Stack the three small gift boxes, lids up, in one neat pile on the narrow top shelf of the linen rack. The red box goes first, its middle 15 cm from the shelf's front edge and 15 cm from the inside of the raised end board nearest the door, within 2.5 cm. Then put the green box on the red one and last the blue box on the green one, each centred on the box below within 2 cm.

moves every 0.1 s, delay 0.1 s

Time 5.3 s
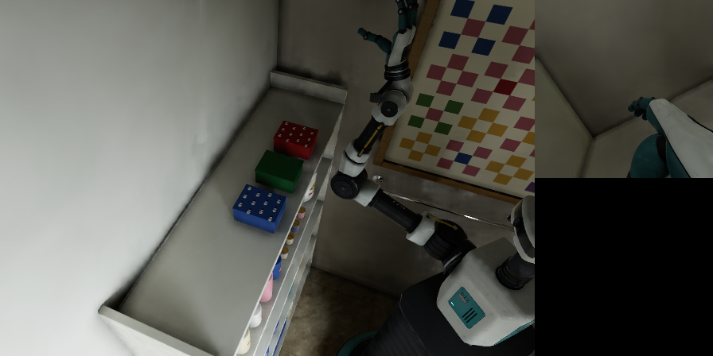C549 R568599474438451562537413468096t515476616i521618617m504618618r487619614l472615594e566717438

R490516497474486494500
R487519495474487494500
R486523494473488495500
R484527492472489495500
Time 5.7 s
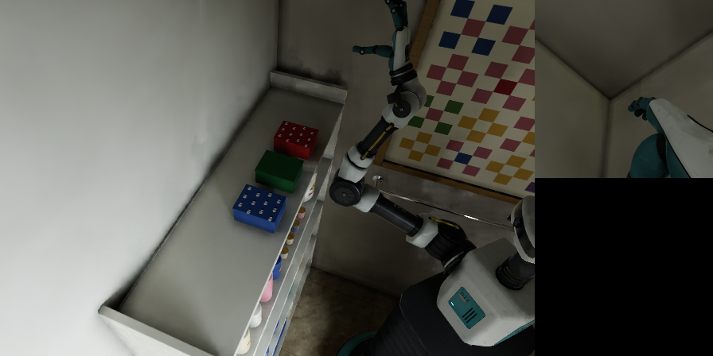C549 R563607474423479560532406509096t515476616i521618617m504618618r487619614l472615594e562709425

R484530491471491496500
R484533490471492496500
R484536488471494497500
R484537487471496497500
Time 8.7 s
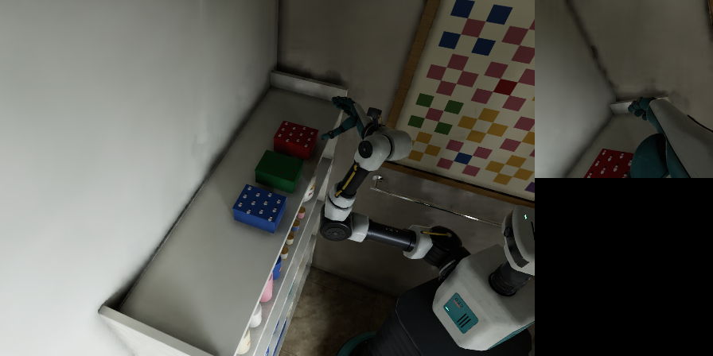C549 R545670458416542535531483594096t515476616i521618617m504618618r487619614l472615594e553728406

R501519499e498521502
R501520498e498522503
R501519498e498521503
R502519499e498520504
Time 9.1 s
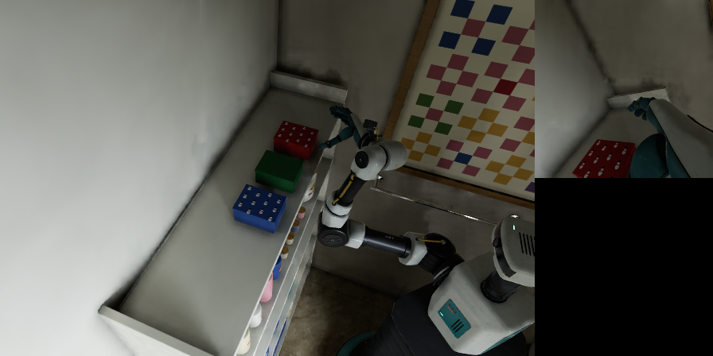C549 R545679457416542535531483594096t515476616i521618617m504618618r487619614l472615594e552737406

R502518499e498520503
R502517499e498519503
R502517499e498518503
R502518499e497519503
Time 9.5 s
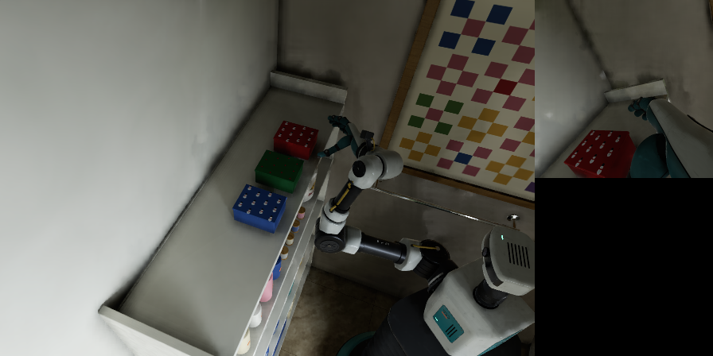C549 R545688457416542535531483594096t515476616i521618617m504618618r487619614l472615594e551744405

R503518500e497519502
R503513500e498514499
R504506500e499507500
hold
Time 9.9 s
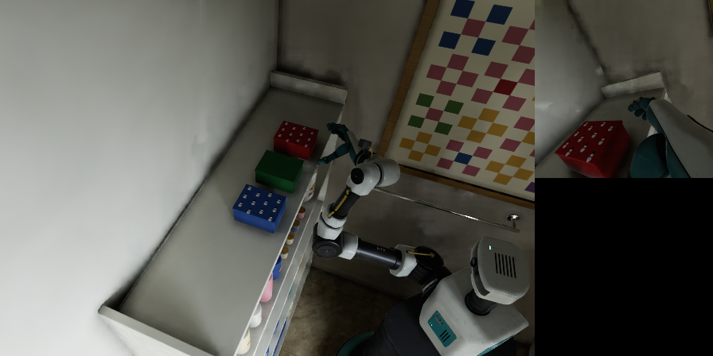C549 R545695458416542535530483594096t515476616i521618617m504618618r487619614l472615594e550751405

hold
hold
hold
hold
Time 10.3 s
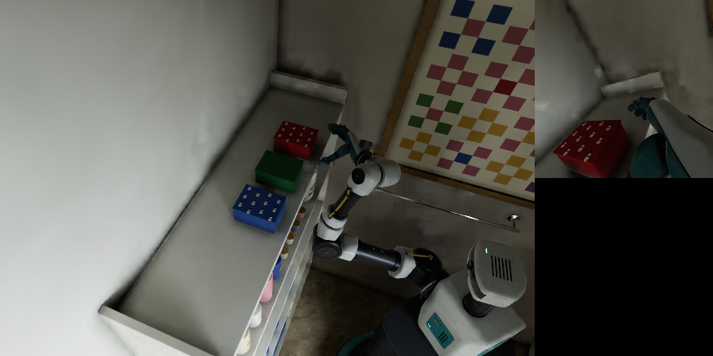C549 R546695458416542535531483594096t515476616i521618617m504618618r487619614l472615594e550751404

R492504505
R483508511
R476510515
R475508514
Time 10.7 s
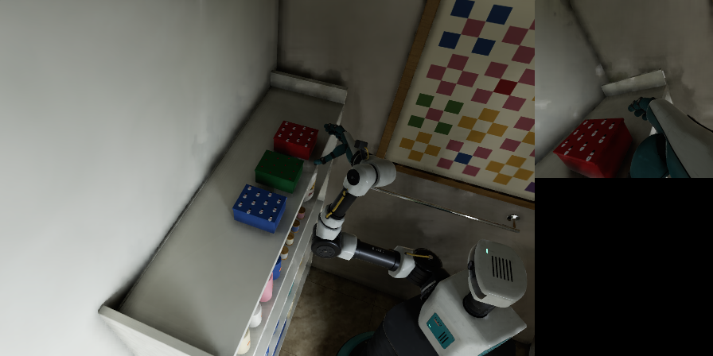C549 R542697460416542535531483594096t515476616i521618617m504618618r487619614l472615594e550755408

R479504510
R485501506
R492499502
hold
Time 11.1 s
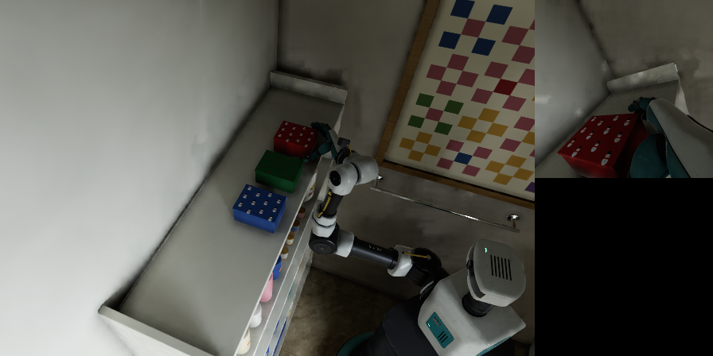C549 R532700465416542535531483594096t515476616i521618617m504618618r487619614l472615594e550760413

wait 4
R502499499
hold
hold
hold
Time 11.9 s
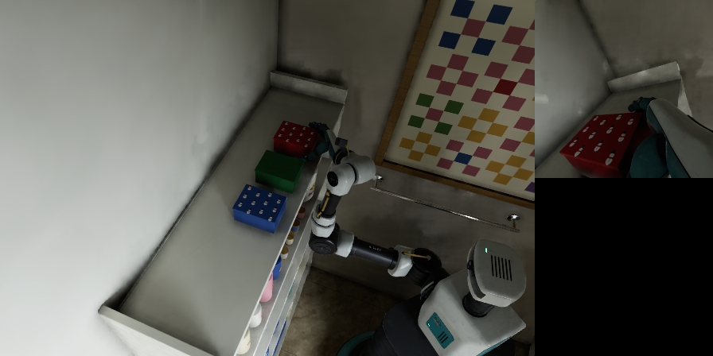C549 R531700465416542535531483594096t515476616i521618617m504618618r487619614l472615594e550761414

Rt486503500m500492504r500491505l498496504
Rt487513505m500488503r499487505l496496504
Rt489514505m500487503r499487504l496495504
Rt497514504m500488502r500487503l499494505
Rt501511502m500490502r500487502l501494504
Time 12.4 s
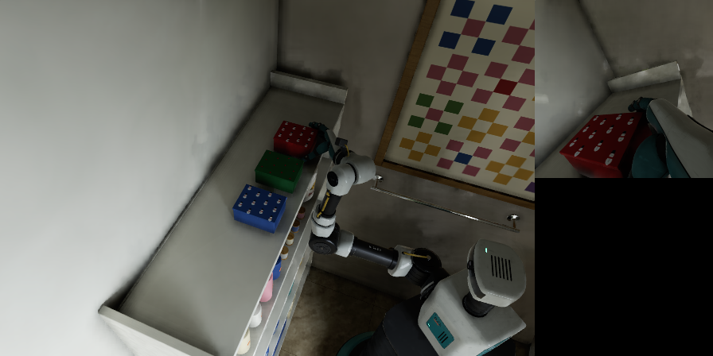C549 R531700465416542535531483594096t502485620i521618617m504607621r487607619l469611598e550761414

Rt501507501m500491502r501487502l501496503
Rt501503501m500491502r501488501l501496503
Rt502500501m500491502r501487501l501496503
R502498499t505502501m500490501r501487500l502494503
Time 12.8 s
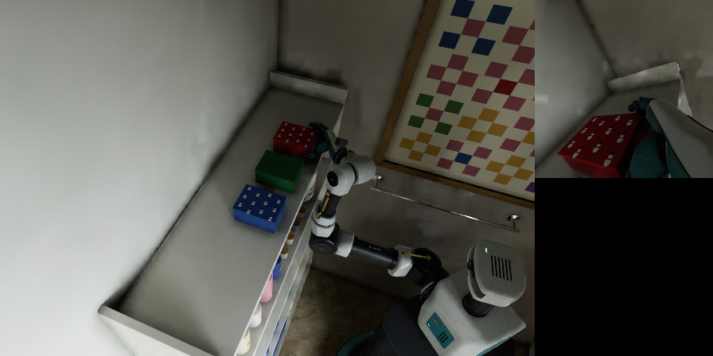C549 R532700465416542535531483594096t503493622i521618617m504598624r487594621l469605602e550761414

Rt505503501m499490501r500487500l502493503
Rt503506502r500487500l502492504
Rt498505501r500487499
Rt496505501m500494500
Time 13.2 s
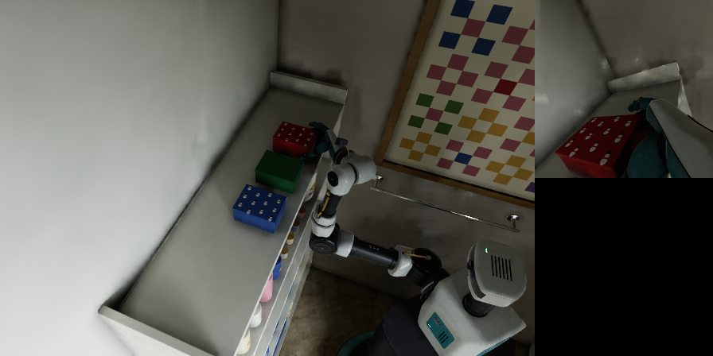C549 R532700465416542535531483594096t509490622i521618617m503594625r487589622l472594607e550761414

R502494499
R502484499
R501473499
R501463497
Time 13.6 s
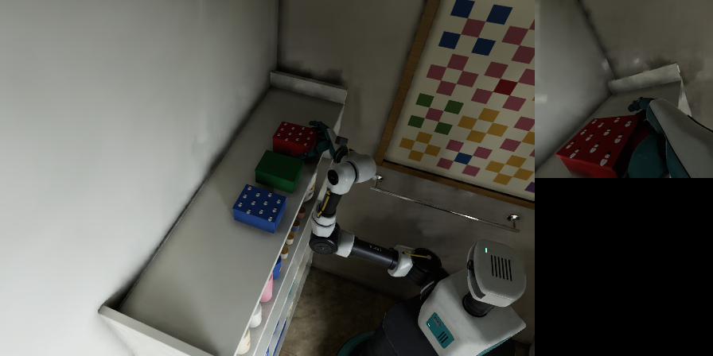C549 R532698465416542535531483594096t508489622i521618617m503594625r486589622l472593608e550758412

R500461493
R498465489
R497475490
R498487494
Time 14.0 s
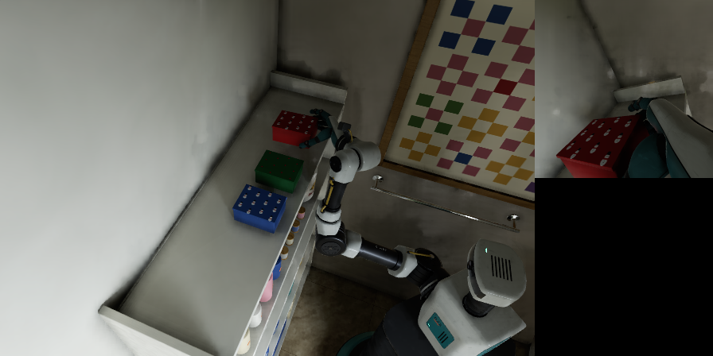C549 R531684463416543535531483594096t508489622i521618617m503594625r486589622l472593608e552743403

hold
hold
hold
R495496485501498500500
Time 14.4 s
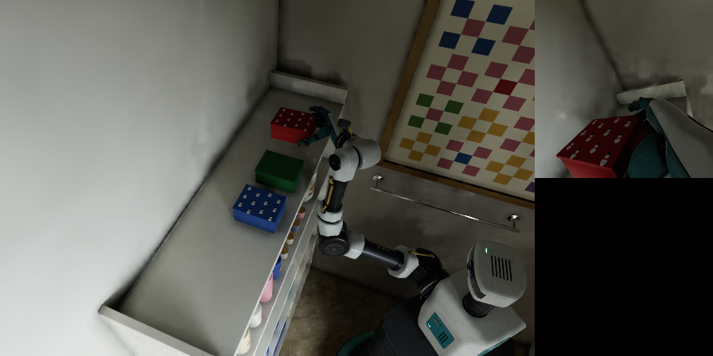C549 R530681462416542535531483594096t508489622i521618617m503594625r486589622l472593608e553741401

R487494469501496500500
R479492457501495500500
R476492453501495501500
R476492452501495501500
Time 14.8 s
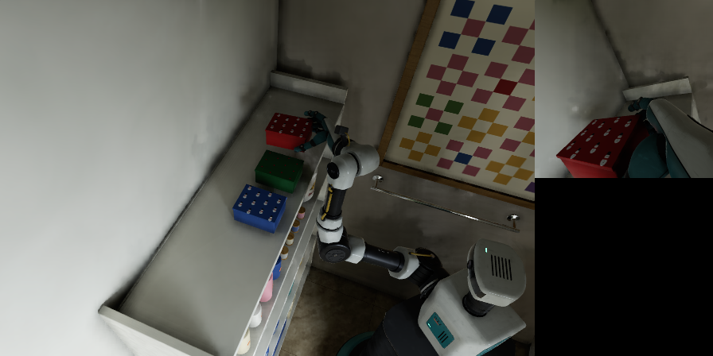C549 R525680452415542532527483595096t508489622i521618617m503594625r486589622l472593608e552741394

R477492453501494500500
R477491453501494500500
R477491452501494501500
R476492451501494501500
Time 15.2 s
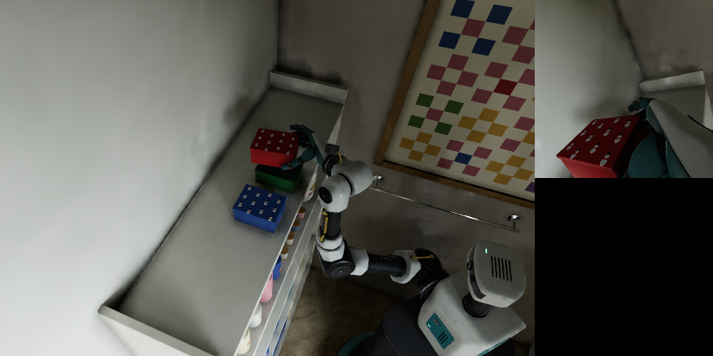C549 R514677432413542526519481596096t508489622i521618617m503594625r486589622l472593608e553740381

R476492451501494501500
R476492452501494501500
R476491452501494501500
R476492453501494500500
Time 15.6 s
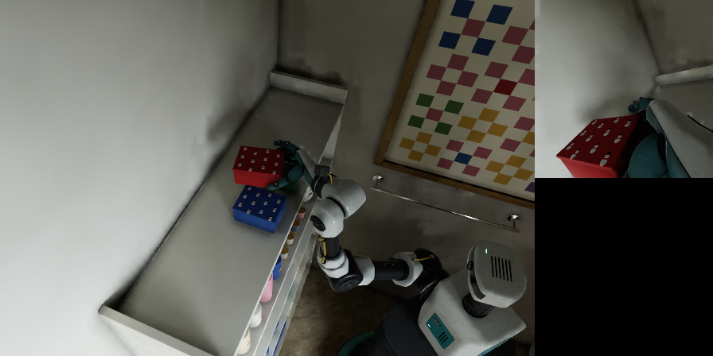C549 R503675412411541519512480597096t508489622i521618617m503594625r486589622l472593608e556738371

R476492452501494500500
R476492452501494501500
R476495451501494501500
R478505455501495501500
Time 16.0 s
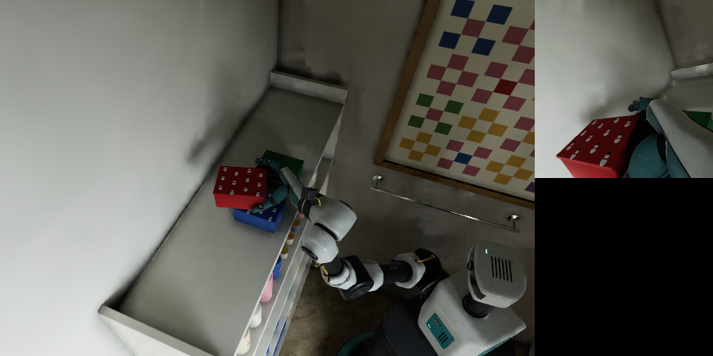C549 R492672393409541513504479598096t508489622i521618617m503594625r486589622l472593608e561733363

R479517457501495501500
R479528459501495501500
R480531461501495500500
R481532462501495500500
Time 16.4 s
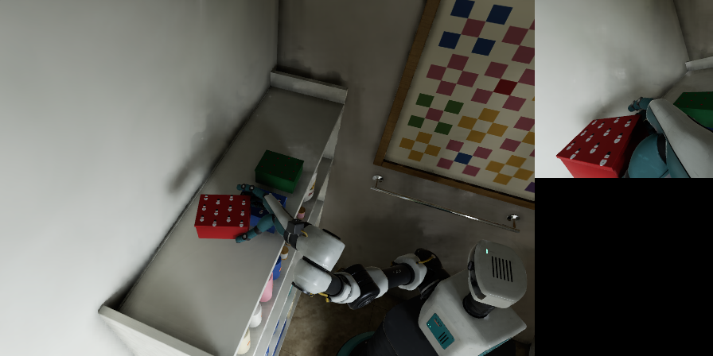C549 R482678375408540507498477597096t508489622i521618617m503594625r486589622l472593608e563736357

R482531462501495501500
R482528462500496501500
R483524464500498500500
R488519472500499500500
